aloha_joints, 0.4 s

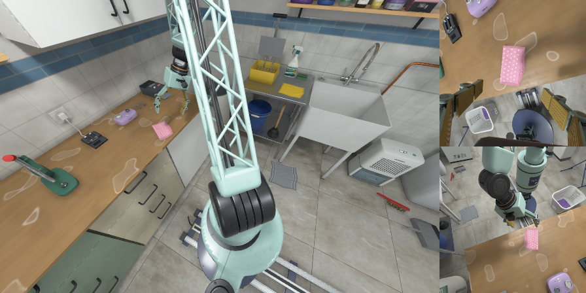R joints 44 37 109 36 46 -43, 625 -379 1012, 23 37 -90, -44 -78 -44, 145. Torso joints 158. Camera 14 142 1582, 29 -56 -78, -89 -46 0
[0.772, 0.639, 1.909, 0.627, 0.809, -0.742, 0.82, 0.158]

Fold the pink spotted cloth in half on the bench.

[0.700, 0.564, 1.964, 0.435, 0.717, -0.533, 1.00, 0.158]
